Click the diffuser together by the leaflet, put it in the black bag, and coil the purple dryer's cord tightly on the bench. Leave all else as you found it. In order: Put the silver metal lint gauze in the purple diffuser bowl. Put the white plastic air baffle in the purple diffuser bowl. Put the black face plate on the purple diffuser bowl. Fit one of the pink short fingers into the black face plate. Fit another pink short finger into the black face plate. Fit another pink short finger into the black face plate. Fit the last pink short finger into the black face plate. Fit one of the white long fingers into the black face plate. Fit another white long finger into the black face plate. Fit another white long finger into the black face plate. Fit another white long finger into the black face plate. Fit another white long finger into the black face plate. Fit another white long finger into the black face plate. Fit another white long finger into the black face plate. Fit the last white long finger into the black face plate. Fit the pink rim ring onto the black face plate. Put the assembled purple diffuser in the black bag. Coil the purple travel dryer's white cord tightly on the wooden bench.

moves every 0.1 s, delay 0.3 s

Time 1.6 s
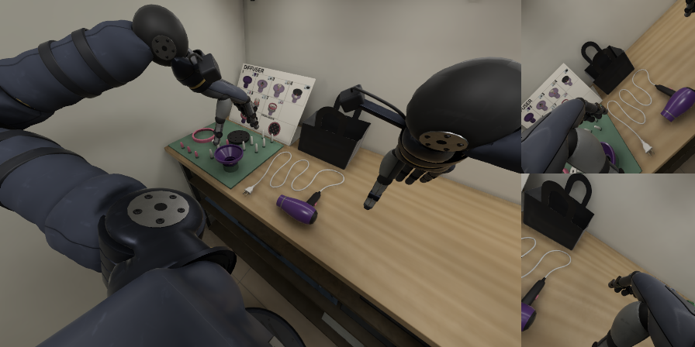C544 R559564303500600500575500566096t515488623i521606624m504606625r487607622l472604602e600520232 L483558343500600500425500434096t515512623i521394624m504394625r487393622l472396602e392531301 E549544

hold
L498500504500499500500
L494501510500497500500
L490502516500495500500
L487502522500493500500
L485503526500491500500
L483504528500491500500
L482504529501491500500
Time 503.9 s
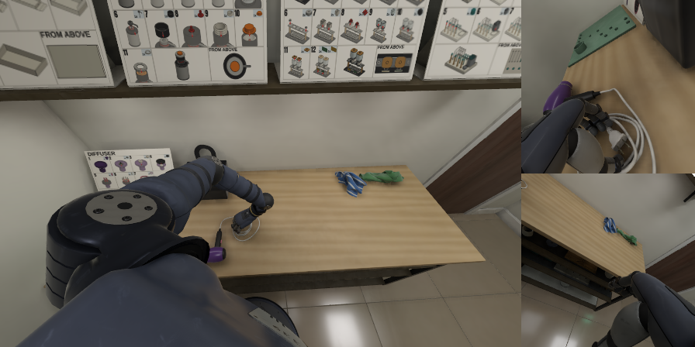C549 R635640207500600500512500599096t515488623i521606624m504606625r487607622l472604602e615518165 L476707344497600506595501532046t515484624i521423626m504423625r487422621l473420609e459596334 E537549

L498501501501519500500
L497501501500519500500i500501500
L497501501500519499500
L497502501500519499500
L497501501500519500500
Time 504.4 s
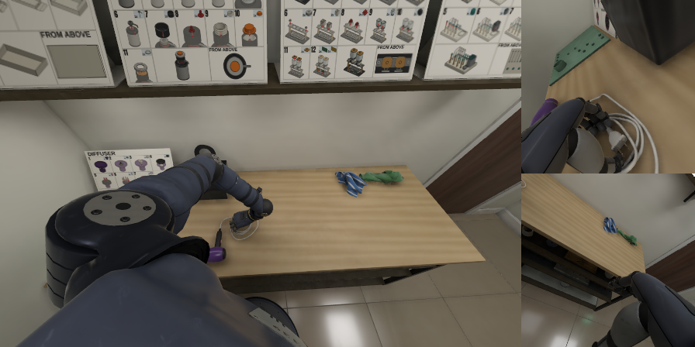C549 R635640207500600500512500599096t515488623i521606624m504606625r487607622l472604602e615518165 L476706345499600507600501502046t515484624i521423625m504423625r487422621l473420609e458595335 E537549

L497501502500519500500m500496501
L497502502500519499500
L497501501500519499500
L497501501500519500500
L497501502500519500500
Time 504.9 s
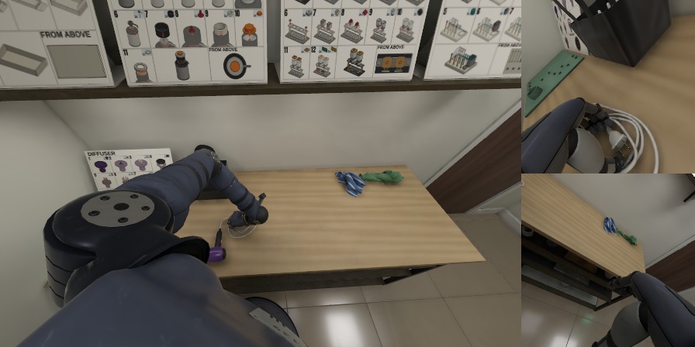C549 R635640207500600500512500599096t515488623i521606624m504606625r487607622l472604602e616518165 L474706345502600506594501467046t515484624i521423625m504423625r487422621l473420609e457592336 E537549

L497501502500519499500
L497501501500519499500m500496501
L497501501500519499500m500495501
L497501501500519500500i500501501
L498501502500519500500
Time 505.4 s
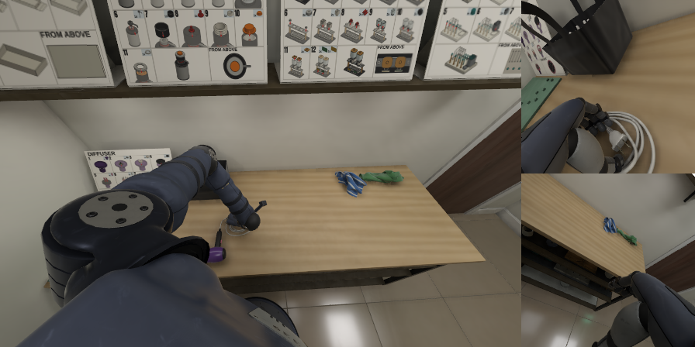C549 R635640207500600500512500599096t515488623i521606624m504606625r487607622l472604602e615518165 L473706345504600505577500436046t515484624i521423625m504423625r487422621l473420609e454590337 E537549

L498501502500519499500
L498502501500519499500i500501500
L498501501500517500500t499500501
L500501501499513500500
L501502501499507500500i500502499
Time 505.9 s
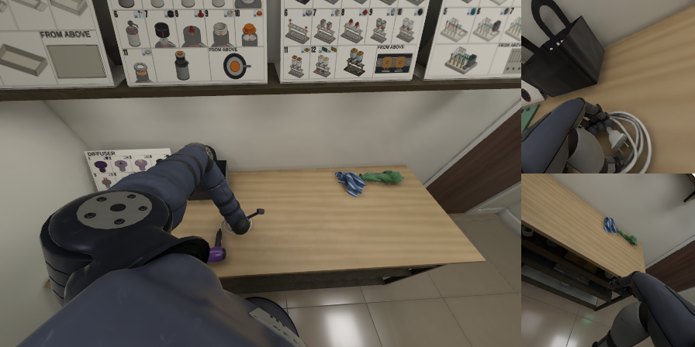C549 R635640207500600500512500599096t515488623i521606624m504606625r487607622l472604602e616518165 L471706346506600504549500413046t515484624i521422626m504422625r487422621l473420609e451588338 E537549

Lt499500500i500502499
hold
Lt499501499
Lm501497500
L500500500
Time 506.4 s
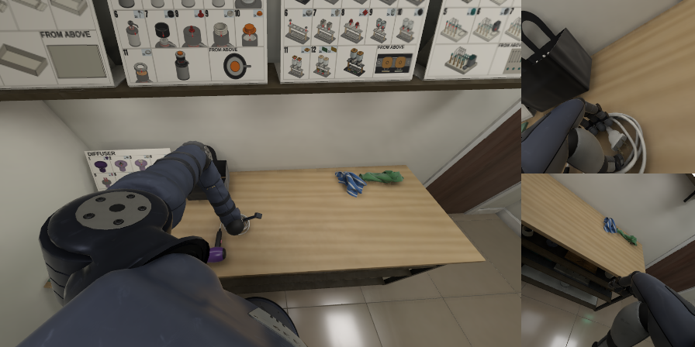C549 R635640207500600500512500599096t515488623i521606624m504606625r487607622l472604602e616518165 L471706346505600502534500406046t515483625i521422625m504422625r487422621l473420609e450587339 E537549

L501499501t499501500e505497502
L501498501m500497501e507496502
L501496501
L500494500m500498501
L500493500
